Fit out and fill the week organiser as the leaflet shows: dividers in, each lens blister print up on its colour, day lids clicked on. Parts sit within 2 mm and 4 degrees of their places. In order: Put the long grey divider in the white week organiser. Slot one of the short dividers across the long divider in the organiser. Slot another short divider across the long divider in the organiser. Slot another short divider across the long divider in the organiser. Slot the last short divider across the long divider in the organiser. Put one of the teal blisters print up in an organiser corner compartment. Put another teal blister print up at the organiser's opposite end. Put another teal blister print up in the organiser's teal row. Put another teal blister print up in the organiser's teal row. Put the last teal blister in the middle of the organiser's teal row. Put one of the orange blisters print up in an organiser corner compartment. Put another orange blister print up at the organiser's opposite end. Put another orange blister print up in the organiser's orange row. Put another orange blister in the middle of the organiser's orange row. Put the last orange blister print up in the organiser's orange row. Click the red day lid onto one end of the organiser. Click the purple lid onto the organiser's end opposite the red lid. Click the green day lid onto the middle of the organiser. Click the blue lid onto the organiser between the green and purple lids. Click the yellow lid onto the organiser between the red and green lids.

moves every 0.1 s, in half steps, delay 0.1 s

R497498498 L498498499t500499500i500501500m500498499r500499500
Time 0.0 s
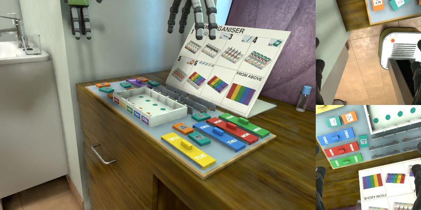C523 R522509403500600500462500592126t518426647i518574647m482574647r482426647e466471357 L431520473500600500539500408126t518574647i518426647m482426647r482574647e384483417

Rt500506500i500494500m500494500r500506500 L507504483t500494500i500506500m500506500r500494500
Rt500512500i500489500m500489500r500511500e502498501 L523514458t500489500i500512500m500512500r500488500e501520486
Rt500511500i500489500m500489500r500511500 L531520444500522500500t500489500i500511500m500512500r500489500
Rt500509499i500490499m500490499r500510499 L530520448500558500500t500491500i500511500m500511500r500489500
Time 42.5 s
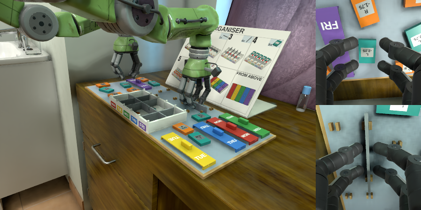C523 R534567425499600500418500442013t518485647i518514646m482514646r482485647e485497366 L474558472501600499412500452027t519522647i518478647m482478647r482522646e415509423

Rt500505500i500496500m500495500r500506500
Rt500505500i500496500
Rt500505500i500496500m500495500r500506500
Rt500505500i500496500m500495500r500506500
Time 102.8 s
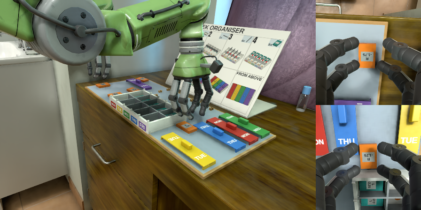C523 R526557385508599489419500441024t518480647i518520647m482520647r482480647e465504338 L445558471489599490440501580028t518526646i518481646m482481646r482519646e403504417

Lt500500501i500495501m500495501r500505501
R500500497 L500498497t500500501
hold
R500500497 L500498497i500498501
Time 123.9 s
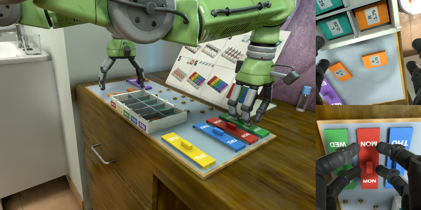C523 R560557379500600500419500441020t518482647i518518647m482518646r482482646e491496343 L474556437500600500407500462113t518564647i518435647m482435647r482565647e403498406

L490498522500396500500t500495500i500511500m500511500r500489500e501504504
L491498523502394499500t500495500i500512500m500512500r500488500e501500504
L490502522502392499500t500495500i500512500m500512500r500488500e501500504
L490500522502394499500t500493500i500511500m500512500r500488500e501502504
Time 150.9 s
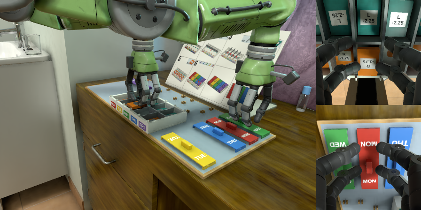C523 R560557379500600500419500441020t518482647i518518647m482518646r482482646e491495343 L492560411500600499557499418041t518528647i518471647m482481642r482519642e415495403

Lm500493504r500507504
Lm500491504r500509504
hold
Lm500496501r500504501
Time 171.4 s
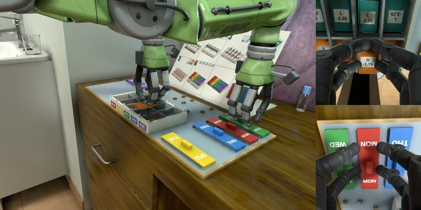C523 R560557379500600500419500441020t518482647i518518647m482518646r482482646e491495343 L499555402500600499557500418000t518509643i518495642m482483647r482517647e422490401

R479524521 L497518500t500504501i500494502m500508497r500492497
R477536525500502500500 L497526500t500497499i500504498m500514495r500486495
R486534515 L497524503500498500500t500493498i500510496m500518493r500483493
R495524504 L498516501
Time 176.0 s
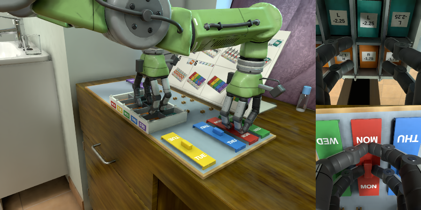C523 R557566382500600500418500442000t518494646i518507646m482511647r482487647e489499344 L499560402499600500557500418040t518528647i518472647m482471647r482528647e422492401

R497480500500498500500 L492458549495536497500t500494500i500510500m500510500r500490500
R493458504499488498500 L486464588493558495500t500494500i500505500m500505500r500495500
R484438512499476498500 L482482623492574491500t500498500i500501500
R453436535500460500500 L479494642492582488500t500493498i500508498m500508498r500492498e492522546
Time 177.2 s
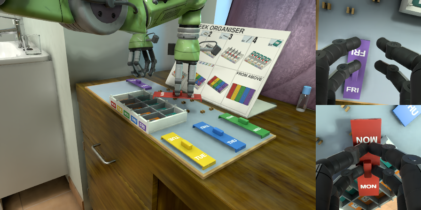C523 R518551412501600499498499400000t518494646i518507646m482511647r482486647e470495351 L490556472513597481423498436020t518518647i518482647m482482646r482517646e425496432

R395498574501438502500
R397500573501438502500e475486535 L500498497502502499500
R401502572501438502500e485486523 L500498494e502506499
R416510562501446502500
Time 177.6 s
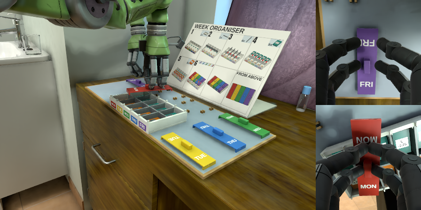C523 R497551428501600500541499409000t518494646i518507646m482511647r482486647e464492358 L490556475513597481419499441020t518518647i518482647m482482646r482518646e425496434

R437516546501460502500
R465510527501478502500
hold
hold
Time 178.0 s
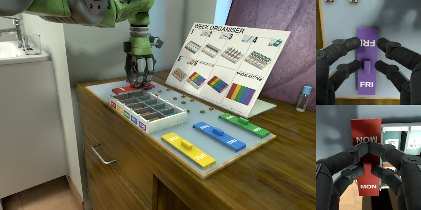C523 R488554435501600499558499419000t518494646i518507646m482511647r482486647e462492362 L490557475513597481419500441020t518518647i518482647m482482646r482518646e425496434

hold
hold
hold
R500500497 L500498497
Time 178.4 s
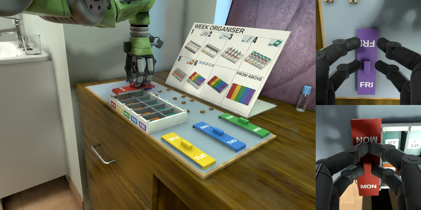C523 R488554434500600500558500418000t518494646i518507646m482511647r482486647e462492361 L490557475513597481419500441020t518518647i518482647m482482646r482518646e425496434

hold
hold
hold
R491502487 L489516512503500500500
R485504479501500502500 L481532527
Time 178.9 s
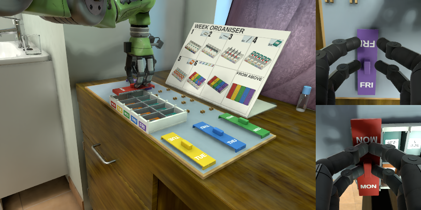C523 R488554434500600500558500418000t518494646i518507646m482511647r482486647e462493361 L490557475513597481419500441020t518518647i518482647m482482646r482518646e425496434

R487510482 L483536523
R493512492 L492528509
R499516496 L499520498
R502514499 L500510497
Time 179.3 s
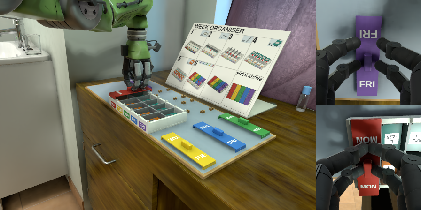C523 R486557432500600500558501418000t518494646i518507646m482511647r482486647e461495358 L487564479513597482419500441020t518518647i518482647m482482646r482518646e424499435

R502512499 L500504497
R500512497
R499514496
R499518496
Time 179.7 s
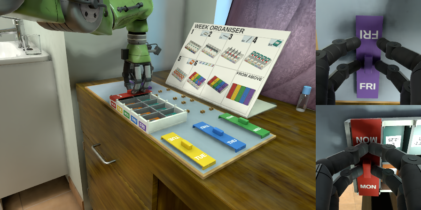C523 R486559432500600501558501418000t518494646i518507646m482510646r482486647e461496358 L487565479513597482419500441020t518518647i518482647m482482646r482518646e424499435

R500518497r500507498
R499522496 Lr500501501
R499522496
R499520496t500508497i500488495m500486495r500515495 Lm500500501
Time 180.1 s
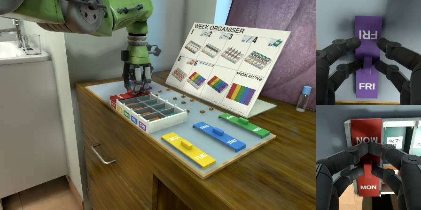C523 R486560432499600501558501418000t518494646i518507646m482511646r482487646e461496359 L487565479513597482419500441020t518518647i518482647m482482646r482517646e425499435

R500512494t500514493i500479489m500477489r500524489
R500502494t500516491i500477487m500474487r500527487 Lr500501500
R499496496
R499492496 Lm500499500
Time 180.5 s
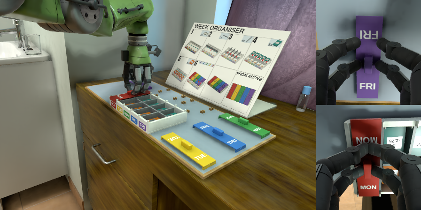C523 R487560432499600500558501418000t518495645i518505645m482509646r482487646e461496359 L488565479513597482419500441020t518518647i518482647m482483647r482519647e425499435

R499492496t500515492
Lm500498500
R499494498 L497500497
hold
Rr500526487 Lt500497500i500503500m500502500r500498500
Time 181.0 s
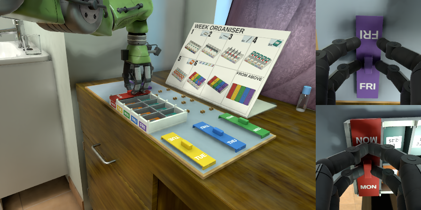C523 R486559432500600500558501418000t518495645i518505645m482510646r482488646e461496358 L487565479513597482419500441020t518518647i518482647m482482646r482518646e424499435

R500498497t500508495i500486492m500482491r500519491 Lt500495500i500505500m500504500r500496500
R500500497t500495499i500502498m500497497r500505497 Lt500495500i500505500r500495500
Rt500487501i500513501m500507500r500496500 Lt500495500i500505500m500505500r500495500
R499500498t500487501i500514502m500509500r500495500 Lt500495500i500505500m500504500r500495500
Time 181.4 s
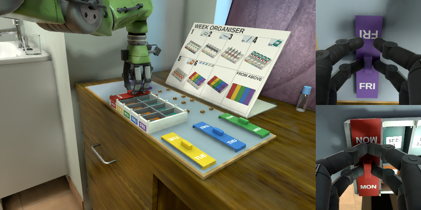C523 R486559432500600501558501418000t518492645i518506644m482511646r482486646e461496358 L487565479513597482419500441010t518513647i518486647m482486646r482515647e424499435

Rm500509501r500495500 Lt500495500i500505500m500505500r500495500
Rt500497501m500504501r500497500 Lt500495500i500506500m500499500r500495500
Rm500500501 Lt500495500i500506500m500499500r500500499
Rm500499500 Lt500498499i500504498m500505498r500495498
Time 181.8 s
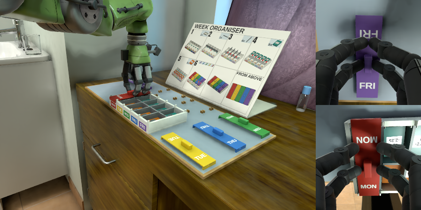C523 R486559432500600501558501418022t518481646i518519646m482519647r482481646e461496358 L487565479513598482419500441000t518507647i518492647m482486647r482512647e424499435

R502494496500502500500t500501500i500499500r500501500 L500500497t500493496i500511494m500515495r500487495
R515468490500514500500 L500492497t500498498i500504497m500507498r500494498
R533442480500530500500t500501500 L500480494500498500500
R568442463500546500500 L502452487501486502500
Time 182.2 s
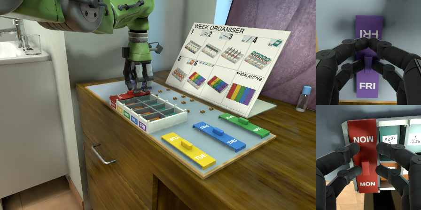C523 R488555431500600501552501415021t518481647i518518646m482518646r482482646e461495358 L487564479513597482420500441000t518506646i518494646m482488647r482512647e424499435

R599460444500556500500 L506430471503472503500
R620480431500560500500 L519432431504452505500
R624492430499560498500 L533450388504438507500
R626498432497560500500 L540474363504430507500
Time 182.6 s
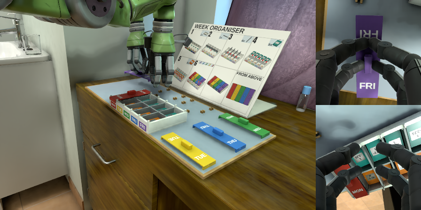C523 R509548420500600501516501401020t518482647i518518646m482518646r482482646e467493354 L490552470515598488437500423000t518506646i518493646m482488647r482512647e422496430

R626498432499560498500e534494500 L542490359503428503500e484506429
R626500431499560498500e559488494 L542500359501428502500e486506435
R624500433499560498500 L540498360500430500500e494500444
R626498434499560498500e540492500 L540498360500430497500e500496450
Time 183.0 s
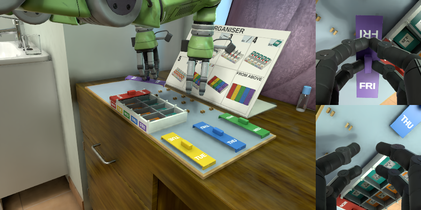C523 R535548406499600500473500404020t518482647i518518646m482518646r482482646e478492352 L499550441516599498482501402000t518506646i518493646m482488647r482512647e418497414

R624500433500560497500 L540500360502428496500
R624504433499558498500 L540500360500428494500
R620512437499558498500 L540502363501430492500
R593534452500552497500 L533510382501440492500
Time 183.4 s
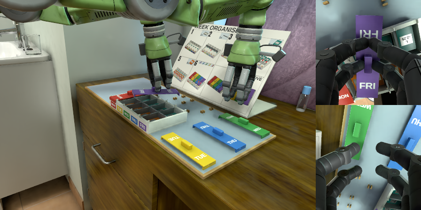C523 R560549392499600500436499423020t518482647i518518646m482518646r482482646e493489351 L508550413517598508532502405000t518506646i518493646m482488647r482512647e419495404

R559548468500542497500 L527514408499452493500
R527536485500524497500 L512512450498472494500
R507512496
L494498500499498498500
